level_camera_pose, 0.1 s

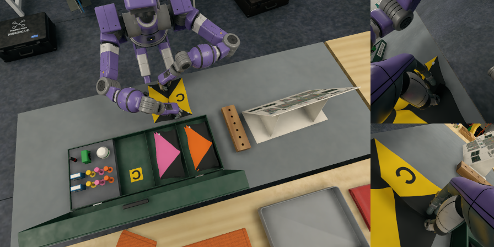R -92 1008 467, 0 100 0, 96 0 28, 15, tips 15 34 124, 21 59 124, 4 69 125, -13 58 122. L -133 1007 651, 0 100 0, 96 0 28, 12, tips 15 -36 125, 21 -73 126, 4 -52 126, -13 -53 121. Base. Camera 1022, -2 93 38, 100 2 0
R477752367500600500596500528015t500500500i500500500m500500500r500500500 L467752413500600500596500528012t500500500i500500500m500500500r500500500 B500500500

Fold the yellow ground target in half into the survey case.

R477752367501600500596499529003t501509497i500497499m500498499r500502500 L467752413500600500596500528000t501489497i499506499m500502499r500498500
